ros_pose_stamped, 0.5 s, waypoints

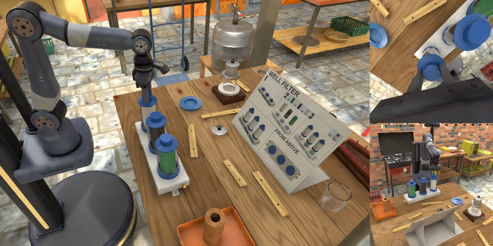R 443 -101 216, -1 0 -100, -45 -89 0, 43. Camera 293 -897 782, 27 70 -67, 93 -36 0
pose: {position: {x: 0.4432, y: -0.1011, z: 0.2158}, orientation: {x: -0.973, y: 0.230, z: 0.003, w: 0.000}}
gripper: {position: 0.0427}

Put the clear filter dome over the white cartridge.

pose: {position: {x: 0.4427, y: -0.1005, z: 0.2144}, orientation: {x: -0.871, y: 0.491, z: 0.003, w: 0.001}}
gripper: {position: 0.0329}
